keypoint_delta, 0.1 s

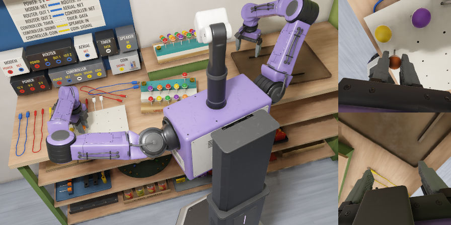R 298 988 1313, 0 100 0, 80 0 -60, 94. L -498 1086 954, 0 100 0, 34 0 94, 24. Base. Camera 1159, -7 73 68, 100 9 0

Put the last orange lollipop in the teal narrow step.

R500500500497500503504500497 L500476500498500495502500506 B500500500
